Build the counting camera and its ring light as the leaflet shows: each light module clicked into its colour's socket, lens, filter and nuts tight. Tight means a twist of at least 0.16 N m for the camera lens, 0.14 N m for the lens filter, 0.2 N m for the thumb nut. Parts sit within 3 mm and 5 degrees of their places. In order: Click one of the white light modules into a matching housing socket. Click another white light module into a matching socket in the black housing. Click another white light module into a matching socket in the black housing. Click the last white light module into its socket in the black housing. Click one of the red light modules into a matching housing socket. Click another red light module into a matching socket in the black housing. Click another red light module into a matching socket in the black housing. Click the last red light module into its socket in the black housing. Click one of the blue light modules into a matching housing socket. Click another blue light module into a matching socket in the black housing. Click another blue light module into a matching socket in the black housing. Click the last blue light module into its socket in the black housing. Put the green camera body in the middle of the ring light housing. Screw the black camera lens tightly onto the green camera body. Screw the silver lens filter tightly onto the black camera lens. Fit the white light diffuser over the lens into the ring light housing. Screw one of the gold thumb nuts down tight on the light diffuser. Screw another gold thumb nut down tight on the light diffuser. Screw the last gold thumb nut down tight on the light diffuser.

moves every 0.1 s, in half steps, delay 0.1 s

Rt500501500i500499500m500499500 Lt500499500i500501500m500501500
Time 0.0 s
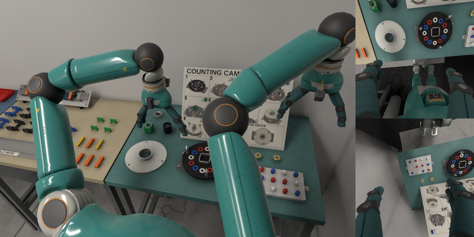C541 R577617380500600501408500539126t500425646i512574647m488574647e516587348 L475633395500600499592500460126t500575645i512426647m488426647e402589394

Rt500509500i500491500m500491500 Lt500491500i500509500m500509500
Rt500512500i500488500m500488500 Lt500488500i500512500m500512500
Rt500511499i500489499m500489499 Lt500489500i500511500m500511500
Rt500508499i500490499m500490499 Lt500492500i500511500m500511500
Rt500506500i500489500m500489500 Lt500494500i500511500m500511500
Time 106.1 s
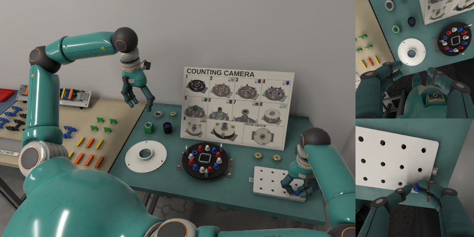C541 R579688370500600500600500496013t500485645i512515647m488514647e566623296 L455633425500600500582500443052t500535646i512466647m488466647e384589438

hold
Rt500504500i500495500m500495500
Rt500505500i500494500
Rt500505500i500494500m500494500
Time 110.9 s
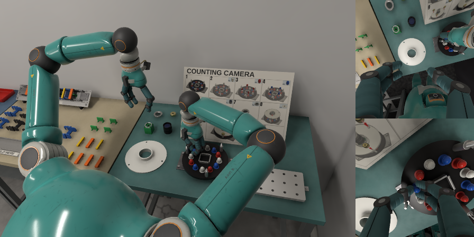C541 R497685419500600500571500430001t500491644i512510646m488508646e544623360 L455633425500600500582500443052t500535646i512466647m488466647e384589438

R502498499t500507497i500493497m500494498
R502498499t500507497m500495498
Rt500506498i500494498
Rm500496498
Rt500506498i500495498
Rt500506498 L500500500t500504500i500496500m500496500
Rt500503498i500497498m500499499 L498496508
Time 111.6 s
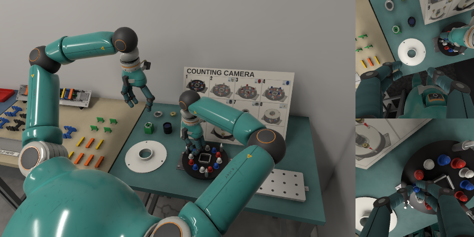C541 R497685418500600500571500430003t500489645i512510647m488509646e545623360 L455632425500600500582500443052t500535646i512466647m488466647e384589438

R500498500t500499500i500501499m500503500 L497498518500498500500
Rt500495501i500504500m500506501 L494520539500494500500
R502494499i500504500m500506501 L489548559500488500500
R503480498t500496501m500505501 L487568574500484500500
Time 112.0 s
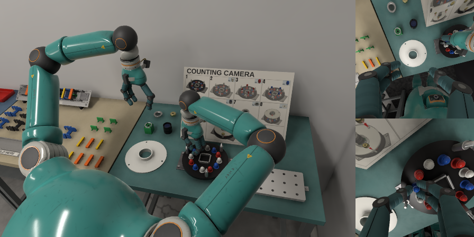C541 R497684418500600500571500430009t500486645i512513646m488512646e545623360 L454635431500600500584500445059t500538646i512463647m488463647e381593440

R512464493t500498500m500502500 L484578581500482500500
R542458474 L485582582500480500500
R576462455 L486582579502480499500e482532513
R599468443t500501500 L490590570502480499500e486530511
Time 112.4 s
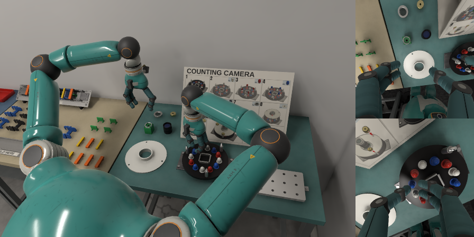C541 R503677415500600500571500430014t500484646i512515646m488515647e550619352 L451652448500600499591500457059t500539646i512463647m488463647e377601444

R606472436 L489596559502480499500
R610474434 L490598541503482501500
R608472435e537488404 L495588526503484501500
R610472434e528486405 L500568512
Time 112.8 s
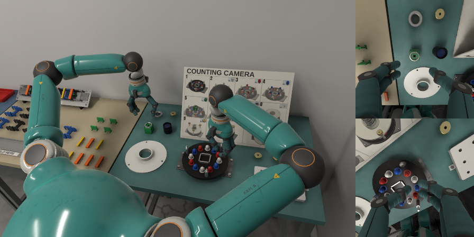C541 R526671402500600500571501430013t500484646i512515646m488515647e560617331 L449672459500600500596500470059t500539646i512463647m488463647e376608447

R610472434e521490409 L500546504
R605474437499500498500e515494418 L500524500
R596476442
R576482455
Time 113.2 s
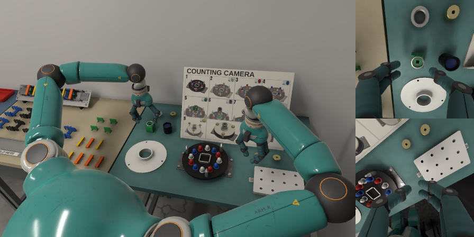C541 R549665388500600500572500430013t500485646i512515646m488515647e564615313 L449681460500600500596500473059t500539646i512463647m488463647e376610447

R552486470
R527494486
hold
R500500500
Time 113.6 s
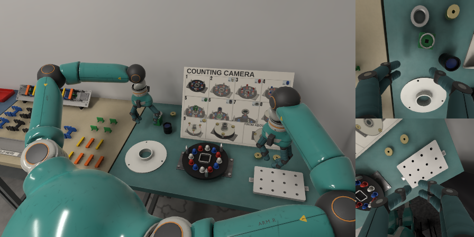C541 R559663383500600500572500430013t500485646i512515646m488515647e564615308 L449681460500600500596500473059t500539646i512463647m488463647e376610447

hold
L501500502
L508500514
L519500526500502500500
L530500540500506500500
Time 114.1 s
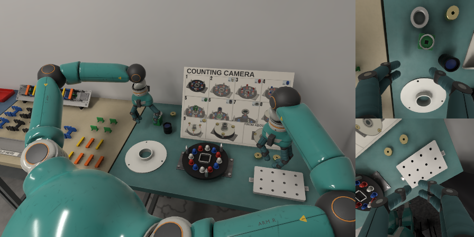C541 R559663383500600500572500430013t500485646i512515646m488515647e564615308 L450681462500600500596500472059t500539646i512463647m488463647e378611448

L536500550500508500500
L531500546500506500500
L524500535500504500500
L513500518
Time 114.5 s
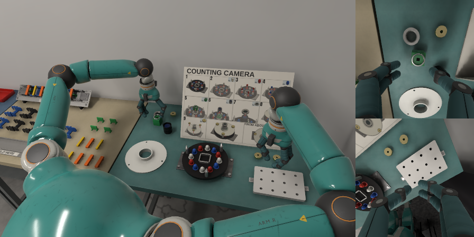C541 R559663383500600500572500430013t500485646i512515646m488515647e564615308 L456681472500600500595500468059t500539646i512463647m488463647e387613449

hold
hold
hold
L503518501500502500500t500496500i500504500m500504500
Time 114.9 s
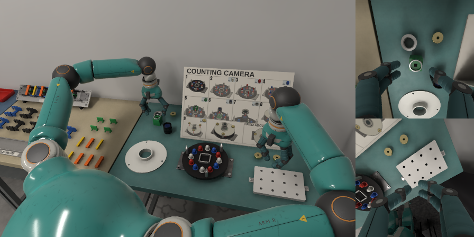C541 R559663383500600500572500430013t500485646i512515646m488515647e564615308 L457681473500600500595500468059t500539646i512463647m488463647e388613449

L506536499500504500500t500495500i500505500m500505500
L504542500500504500500t500495500i500505500m500505500e507512503
L502536499t500495500i500506500m500505500e503504501
L500524500t500495500i500506500m500506500e498506501
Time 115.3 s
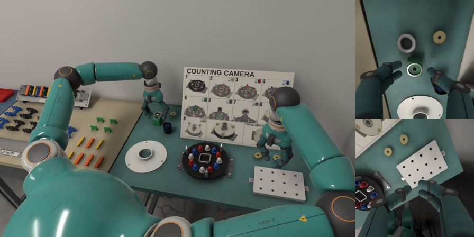C541 R559663383500600500572500430013t500485646i512515646m488515647e564616308 L458688473500600500594500465050t500534646i512467647m488467647e389615450

L500514500t500494500i500506500m500506500
Lt500494500i500506500m500506500
Lt500494500i500506500m500506500
Lt500494500i500506500m500506500
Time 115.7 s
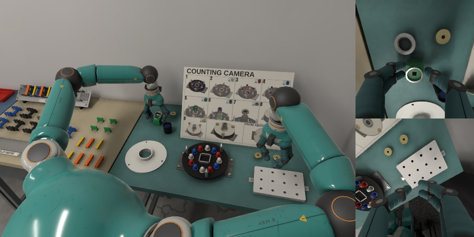C541 R559663383500600500572500430013t500485646i512515646m488515647e564615308 L458690473500600500594500465036t500527646i512474647m488474647e389616450

Lt500494500i500506500m500506500
Lt500496499i500503499m500503499
Lt500490496i500508497m500507497
Lt500484494i500512496m500512496
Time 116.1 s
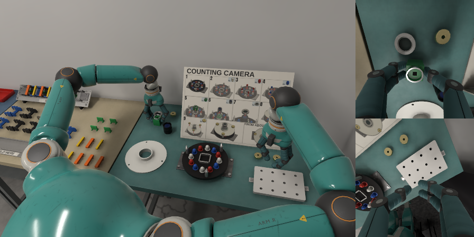C541 R559663383500600500572500430013t500485646i512515646m488515647e564615308 L458690473500600500594500465030t500524646i512477647m488477647e389616450

Lt500483493i500513495m500513495
Lt500483494i500514496m500514496
hold
L500498500i500514496
L500494500
L500478500
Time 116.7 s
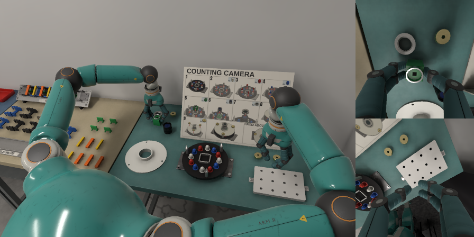C541 R559663383500600500572500430013t500485646i512515646m488515647e564615308 L458690473500600500594500465029t500523645i512477647m488477647e389616450

L501460497
L509432488500498500500
L521412473
L540418447500498500500
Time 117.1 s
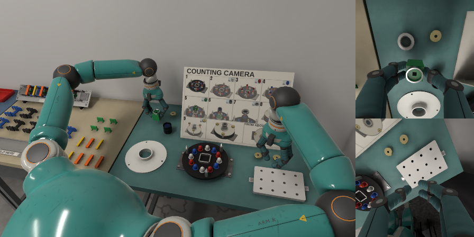C541 R559663383500600500572500430013t500485646i512515646m488515647e564615308 L460677470500600500594500466029t500523645i512477647m488477647e389611449

L559442421500496500500e541464486
L569468407500496500500e556466484
L575484401500496500500
L574492400
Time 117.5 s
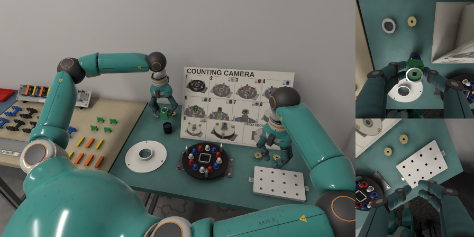C541 R559663383500600500572500430013t500485646i512515646m488515647e564615308 L474668452500600500595500469029t500523645i512477647m488477647e400604446

L574492400500496500500
L575494401
L577494400500496500500
L576496399e583488460
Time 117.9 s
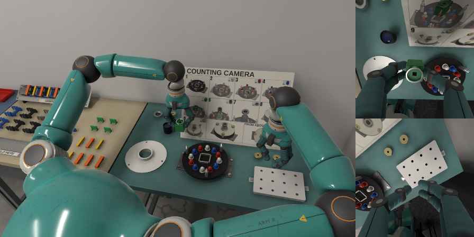C541 R559663383500600500572500430013t500485646i512515646m488515647e564615309 L491667431500600501596501472029t500523645i512477647m488477647e417602440

L574500400499496498500e582488454
L567518411499496498500
L556538427
L535546454
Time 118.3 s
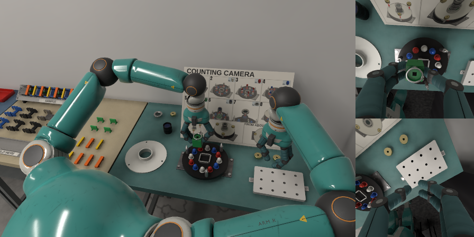C541 R559663383500600500572500430013t500485646i512515646m488515647e564615308 L505671411500600500596501474029t500523645i512477647m488477647e434603431

L515542479
L504526495
hold
hold
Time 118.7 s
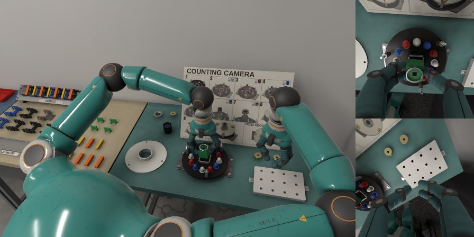C541 R559663383500600500572500430013t500485646i512515646m488515647e564615309 L507676409500600500596500474029t500523645i512477647m488477647e437606431

hold
L498502501
L500506500
L503510501
L503512501
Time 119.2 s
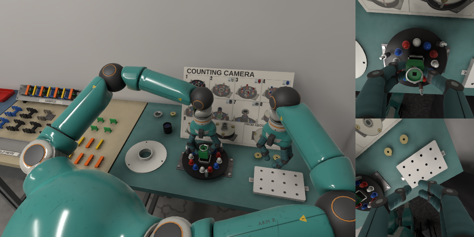C541 R559663383500600500572500430013t500485646i512515646m488515647e564615308 L508678409500600500596500474029t500523645i512477647m488477647e437606431

L503510501
L500508500
L500508500
L500510500
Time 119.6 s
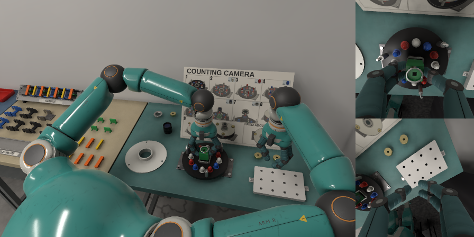C541 R559663383500600500572500430013t500485646i512515646m488515647e564615308 L508680409500600500596500474029t500523645i512477647m488477647e438607431

L500510500
L500510500
L500510500
L500508500
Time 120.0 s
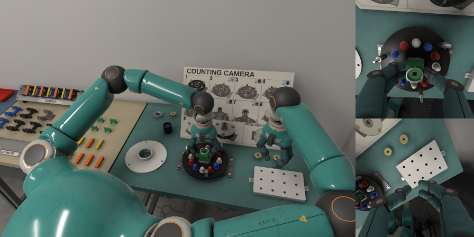C541 R559663383500600500572500430013t500485646i512515646m488515647e564615308 L508682409500600500596500474029t500523645i512477647m488477647e438609431

L500506500
L500506500
hold
hold
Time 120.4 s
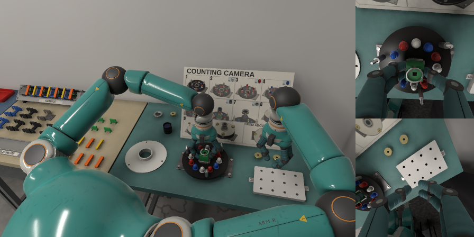C541 R559663383500600500572500430013t500485646i512515646m488515647e564615308 L508683409500600500596500474028t500523645i512477647m488477647e438609431

L500502500500498500500t500491497i500508498m500508498
Lt500499500i500501500m500501500
Lt500501500i500499500m500499500
L500500500t500502500i500497500m500497500
L498484501t500503500i500496500m500496500
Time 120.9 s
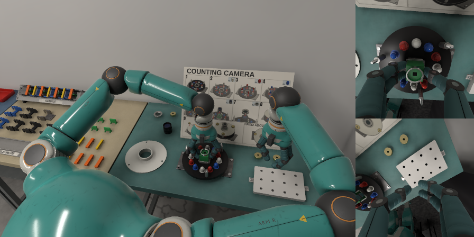C541 R559663383500600500572500430013t500485646i512515646m488515647e564615308 L508683409500600500597500474033t500525646i512476647m488475647e438609431

L494464506500496500500t500507500i500493500m500493500
L476448522500480500500t500514500i500487500m500487500
L455446542500462500500t500511500e450460517
L433470563500448500500e426468532
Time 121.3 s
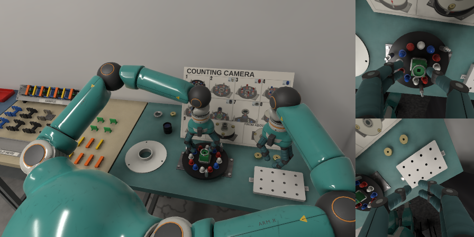C541 R559663383500600500572500430013t500485646i512515646m488515647e564615308 L503674413500600500599500489056t500537646i512465647m488464647e432603433

L419498579500442500500e414482540
L413516587500440500500e408494541
L416518588500440500500e411498534
L420520590500440500500e416504529
